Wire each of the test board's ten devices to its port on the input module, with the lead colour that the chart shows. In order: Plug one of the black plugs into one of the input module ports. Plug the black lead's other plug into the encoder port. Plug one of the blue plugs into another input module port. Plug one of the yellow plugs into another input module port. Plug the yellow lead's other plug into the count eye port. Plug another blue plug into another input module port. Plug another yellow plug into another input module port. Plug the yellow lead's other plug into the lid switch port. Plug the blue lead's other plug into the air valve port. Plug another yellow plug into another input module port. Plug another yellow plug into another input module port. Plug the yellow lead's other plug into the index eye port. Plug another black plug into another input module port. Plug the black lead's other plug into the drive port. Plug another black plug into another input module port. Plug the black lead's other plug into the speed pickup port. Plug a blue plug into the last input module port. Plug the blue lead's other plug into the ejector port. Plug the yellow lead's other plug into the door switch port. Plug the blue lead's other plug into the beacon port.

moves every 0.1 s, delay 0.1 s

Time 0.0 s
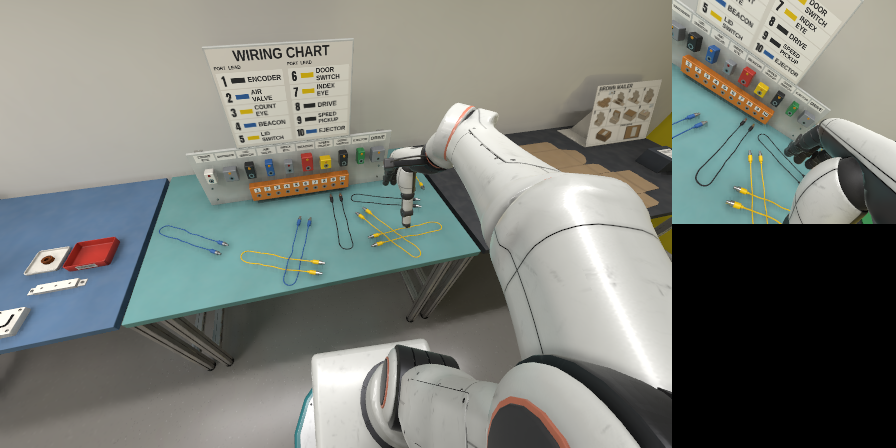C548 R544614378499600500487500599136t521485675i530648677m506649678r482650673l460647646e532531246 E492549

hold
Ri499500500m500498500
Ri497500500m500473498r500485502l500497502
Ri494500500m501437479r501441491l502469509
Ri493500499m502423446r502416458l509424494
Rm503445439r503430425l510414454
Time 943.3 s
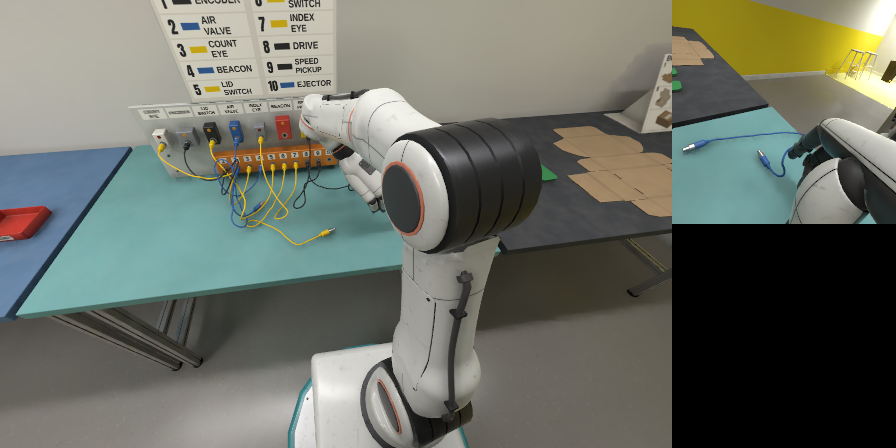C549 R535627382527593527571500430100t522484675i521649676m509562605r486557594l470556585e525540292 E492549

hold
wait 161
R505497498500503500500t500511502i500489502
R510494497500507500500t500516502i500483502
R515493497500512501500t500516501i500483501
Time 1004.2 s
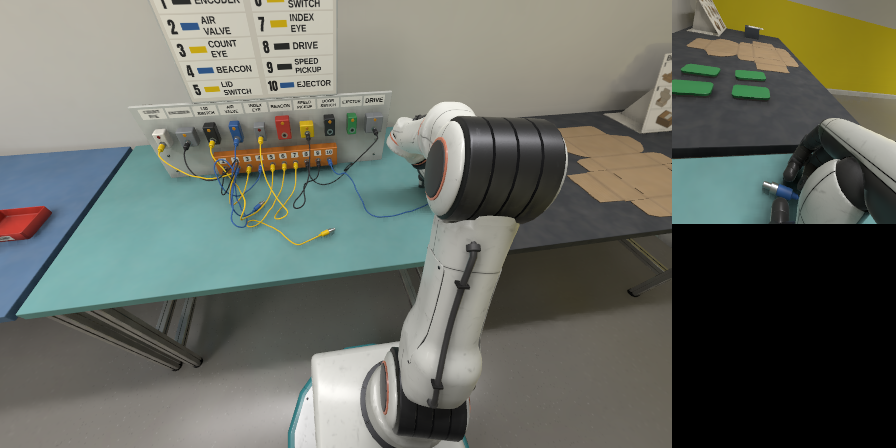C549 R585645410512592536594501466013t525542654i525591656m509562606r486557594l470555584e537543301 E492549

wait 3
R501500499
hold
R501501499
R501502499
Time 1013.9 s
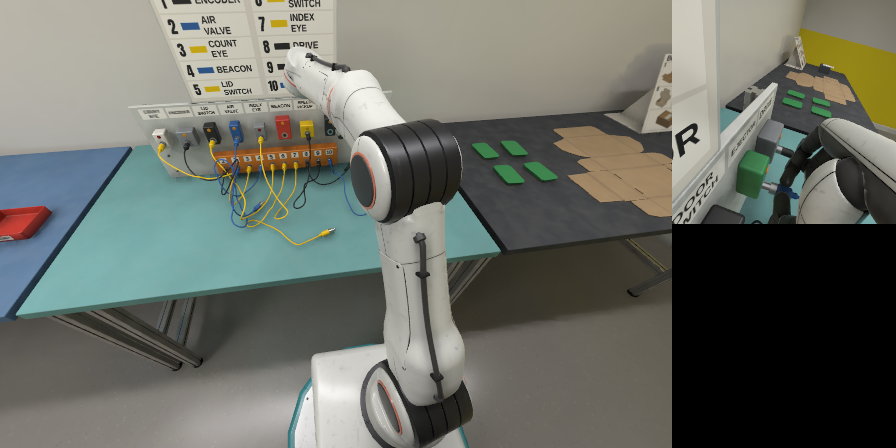C549 R514610435501593537599495511001t525550655i526580657m510564589r486561579l469559572e518548307 E492549

R501499500
R501499501
R500499501
R500499501
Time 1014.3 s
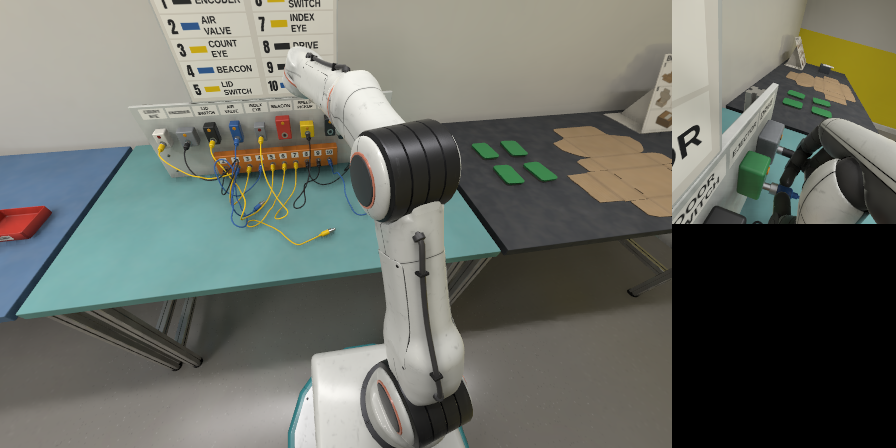C549 R514610436501593537599495510001t525550655i526580657m510564589r486561579l469559572e518548308 E492549

R501499499t502505498i501494497
Rt502506498
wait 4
Rt501505498
R500499500t501504499i500496498
hold
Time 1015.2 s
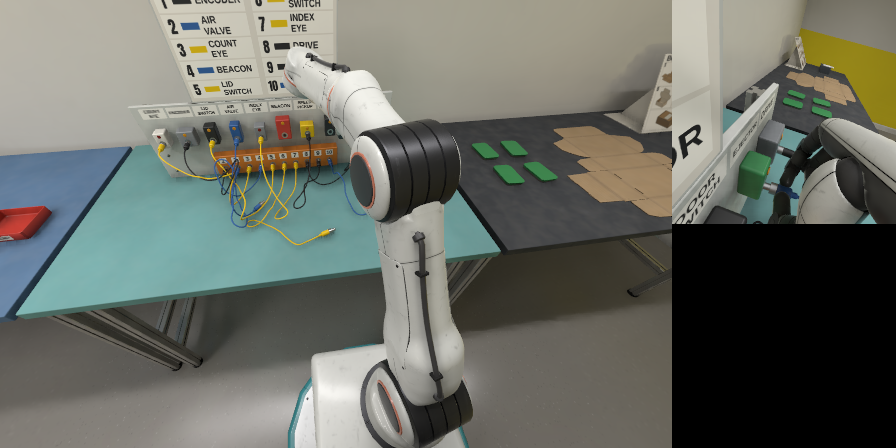C549 R514610436501593537599495511000t525550655i526580657m510564589r486561579l469559572e518548307 E492549

R500499501
Rt502505497i501495497
R501499501t502507497i501494497
R500499501i501493496
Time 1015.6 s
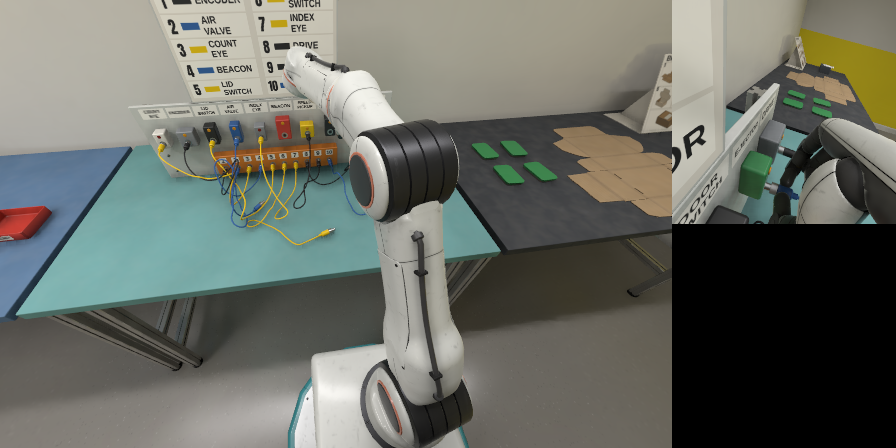C549 R514610436501593537599495511000t525550654i526580657m510564589r486561579l469559572e518548308 E492549

R500499501t502508497i501492496
Rt502509496i502491495
hold
Rt502509496
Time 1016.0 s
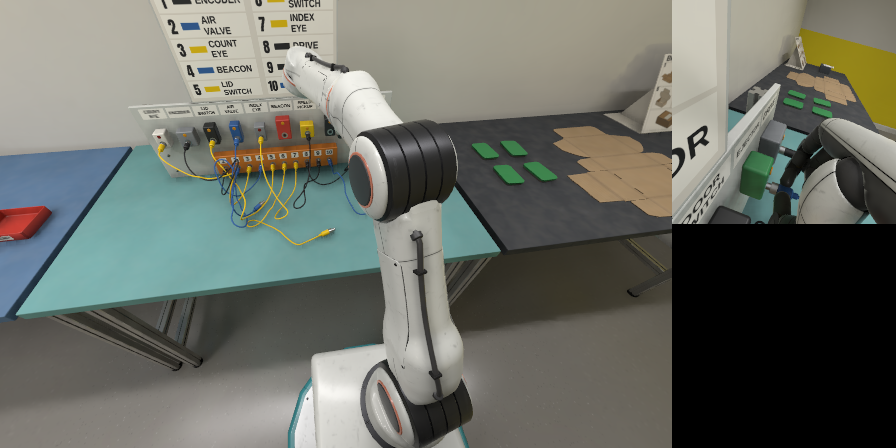C549 R514610436501593537599495510000t525551654i526579656m510564589r486561579l469559572e518549308 E492549

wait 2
Rt502506498i501494497
Rt500501499i500498499
Rt500499500i500501500
Rt500499500i500501500
Rt500498500i500502500
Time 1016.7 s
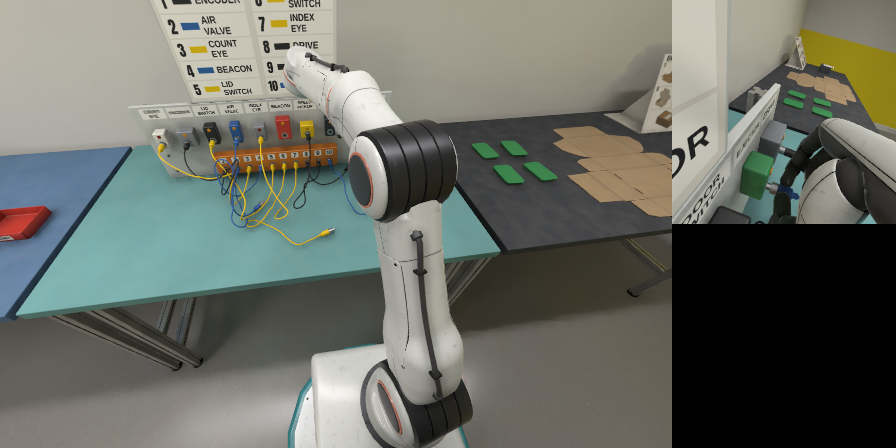C549 R514610437501593537599495511002t525549654i526581657m510564589r486561579l469559572e518549308 E492549

Rt501497500i500502500
Rt501496500i500504500
Rt500498500i499504500m500499503r500499502l500499502
Rt499500500m500498509r500498506l500498505
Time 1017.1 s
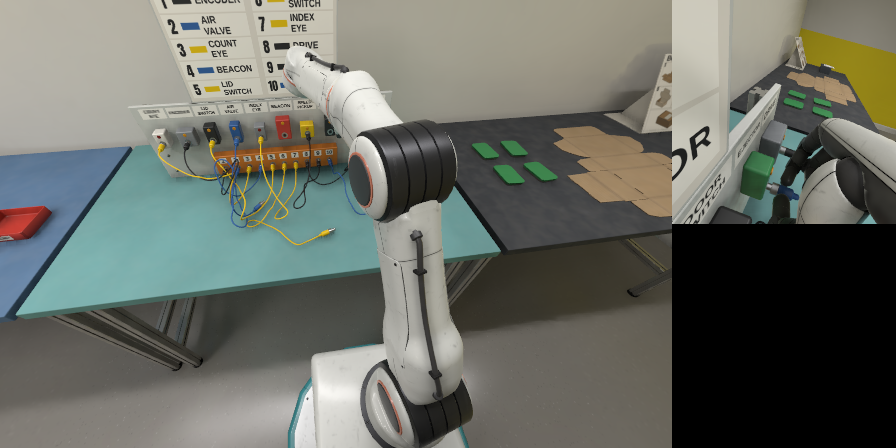C549 R514610437501593537599495511007t525546654i526584657m510564589r486561579l469559572e518549308 E492549

Ri499502500m500497511r500495507l501497508
Ri500501500m499499510r500498508l501499506
Rm499500503l501500502
R501500498m500500503r500501505l500500502
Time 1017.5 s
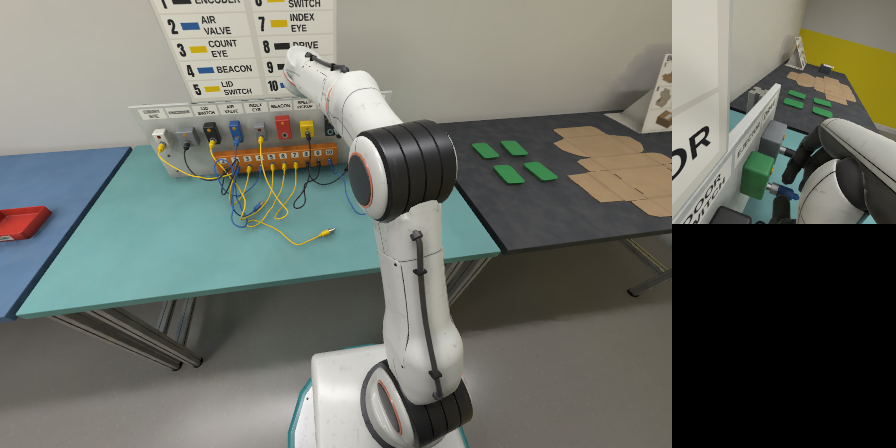C549 R514610437501593537599495511007t524546654i525587657m509561601r486557588l469557580e518549308 E492549

R501500497m500500503r500500503l500500502
R501501497501499500500r500500503
R501501496m500501503r500499502l500500502
R501501496
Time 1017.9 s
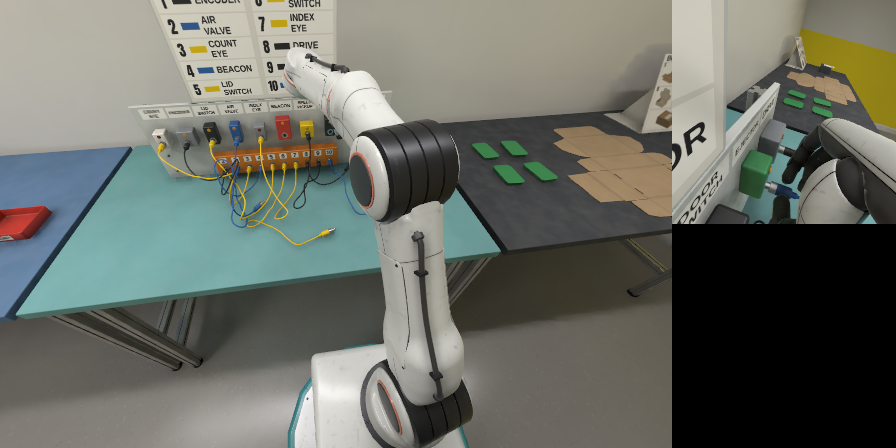C549 R514610436500593538599495511007t524546654i525587657m509561604r486557592l469557582e518548307 E492549

R501500497501500500500l501500502
Rl501499501
Rl501499501
Rl500499501
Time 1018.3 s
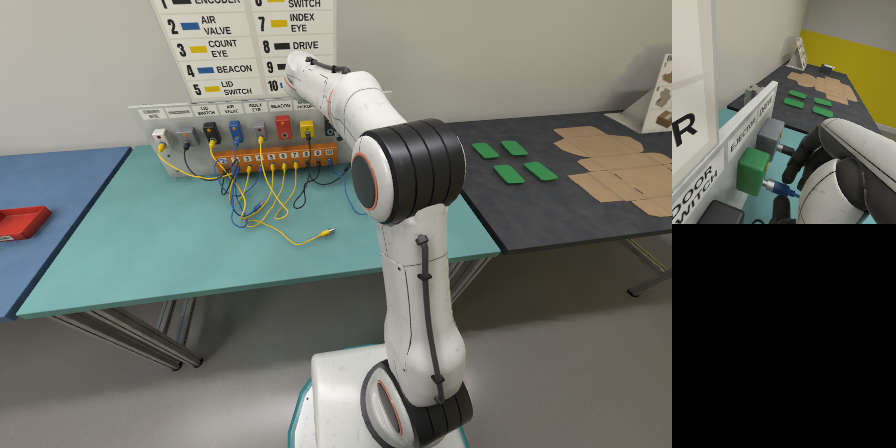C549 R514611435500592538599495511007t524546654i525587657m509562605r486557594l470556584e519547306 E492549

Rt500504500i500496500
Rt500505500i500495500
Ri501495500
Rt500498501i501495500
Rt501502499i501496498m500500499
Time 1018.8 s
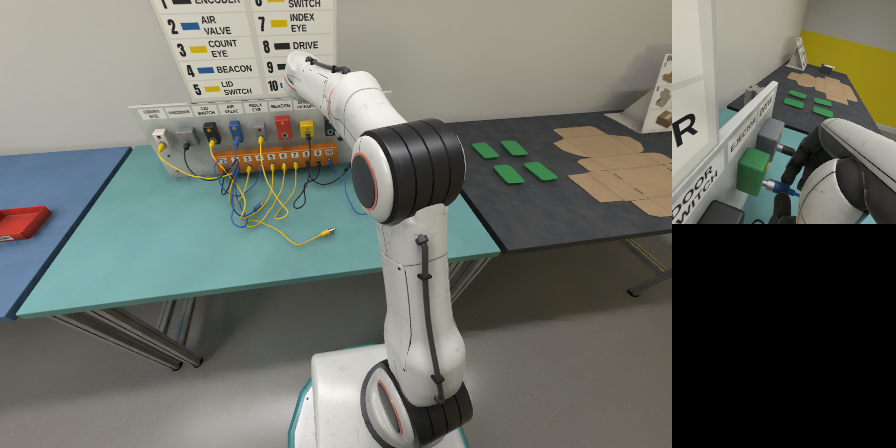C549 R514611435500592538599495511001t524550655i526583657m509562605r486557594l469555584e519547306 E492549

Rt501509495i501490494m500500496r500501497l501501497
Rt502517492i503486491m500499495r500500496l501501496
Rt502517492i503486492m500500495r500500496
Rt502517492i503485492m500500495r500500496l501501496
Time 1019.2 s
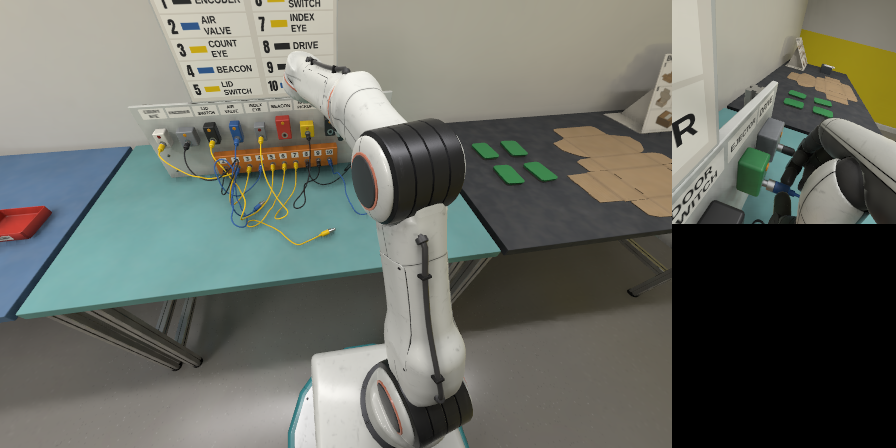C549 R514611435500592538599495511000t525551653i527581656m509561601r486557590l470556581e519547306 E492549

Rt502516493m500500496r500500496
Rm500500496r500501496l501501497
Rm500500496r500501496l500501497
Rm500500496r499501496l500501497
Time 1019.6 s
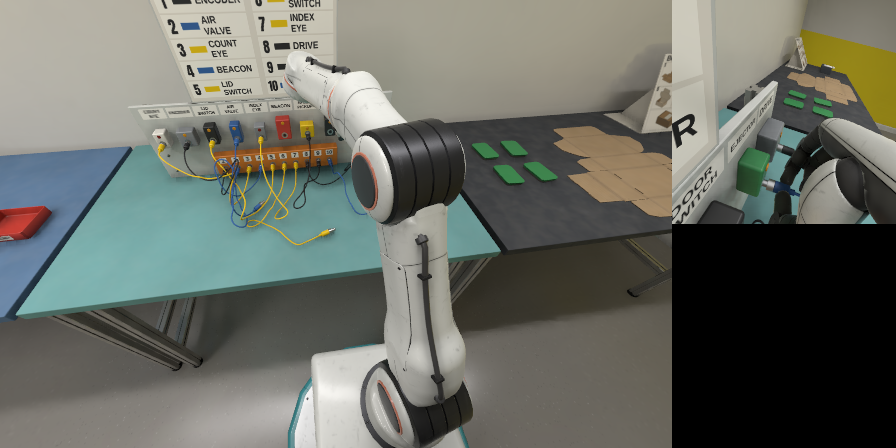C549 R514611435500592538599495511000t525552654i527581656m509562595r487557586l470558577e519547306 E492549

Rm500500496r499501496l500501497
Rm500501497r499501497l500501497
R501499500
R500499501m500502498r500502498l500500498
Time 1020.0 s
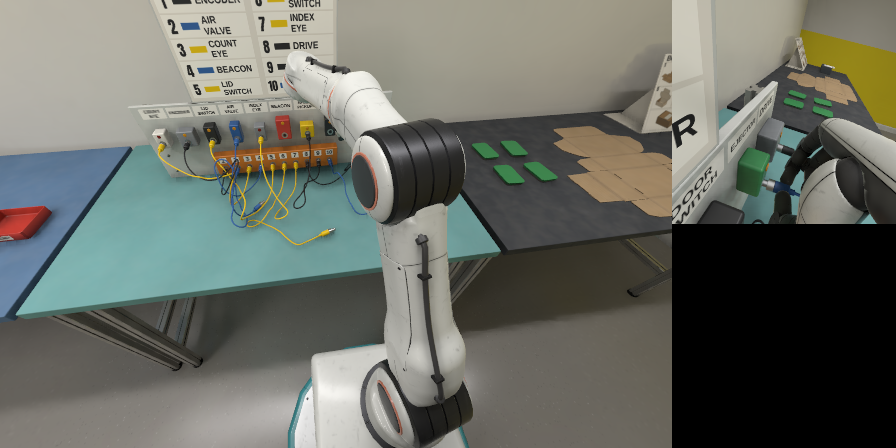C549 R514611435500592538599495511000t525552654i527581656m509562591r486558581l469559573e519547306 E492549

R500499502
R500499502
R500498503r499502499
R500498504
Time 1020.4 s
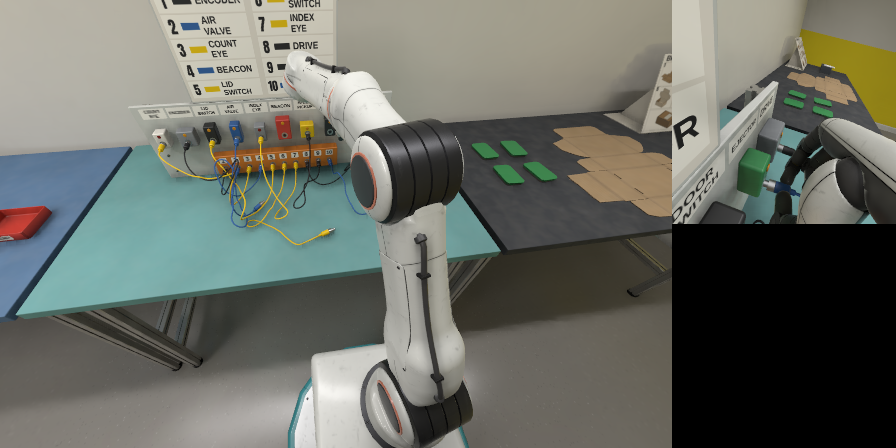C549 R514611436500592538599495511000t524552654i526581656m509564589r486560580l469559572e518548307 E492549

R500499504
R499499504
R499499505
R500499505
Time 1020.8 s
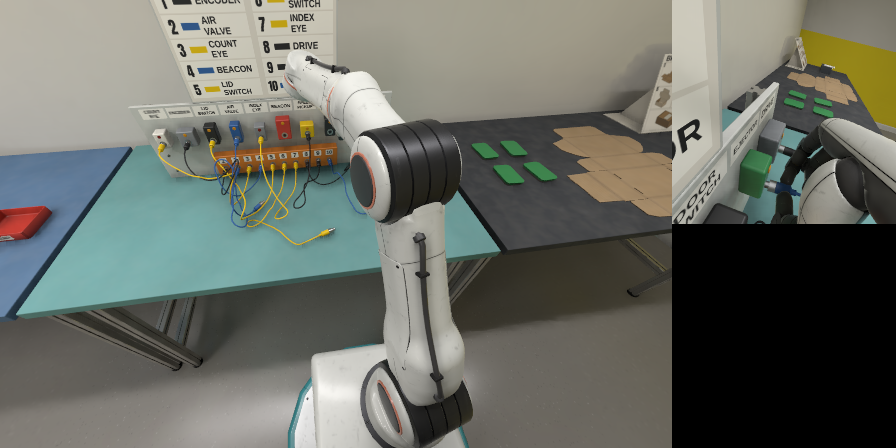C549 R514610436500592539599495511000t522552653i526581656m509564589r485561579l469559572e518548308 E492549

R500499505t506516492
R500500505
R499500506
hold
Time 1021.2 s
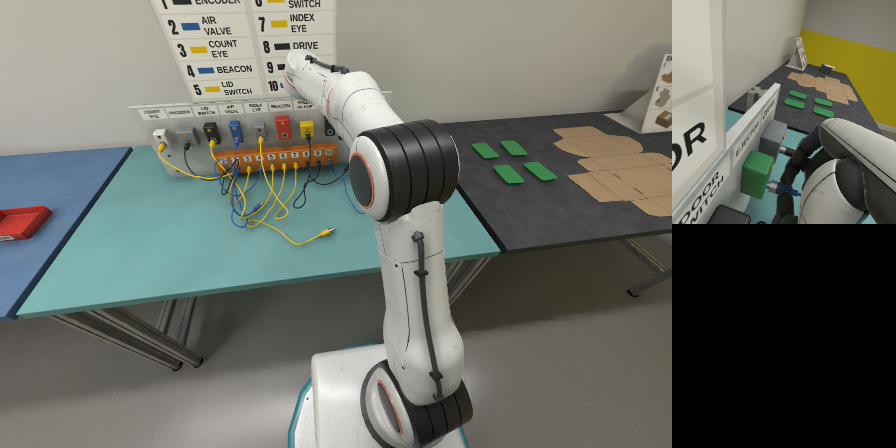C548 R516610435501592539599495510000t522552653i527581656m509564589r485561579l469559572e519548306 E492549

R500499507t505515493i503484492
R500499506
R500500505
R500500505
